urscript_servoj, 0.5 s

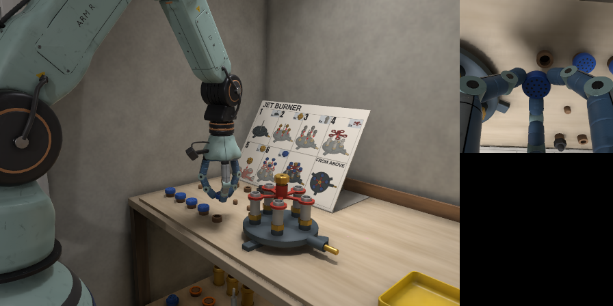R joints -13 24 112 -3 36 -48, 421 98 85, -1 0 -100, 46 89 -1, 27, tips 0 -21 146, 18 11 146, -19 11 146. Torso joints 255. Camera -91 -538 379, 63 74 -23, 76 -65 0
servoj([-0.2189, 0.4124, 1.9551, -0.0561, 0.6320, -0.8342])
rq_move(207)
set_thumb([0.000, -0.021, 0.146])
set_index([0.018, 0.011, 0.146])
set_middle([-0.019, 0.011, 0.146])
set_torso([0.255])

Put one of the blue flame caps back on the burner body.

servoj([-0.0427, 0.3062, 1.8466, -0.0104, 0.8428, -1.1952])
rq_move(234)
set_thumb([0.000, -0.010, 0.142])
set_index([0.005, 0.003, 0.139])
set_middle([-0.008, 0.004, 0.140])
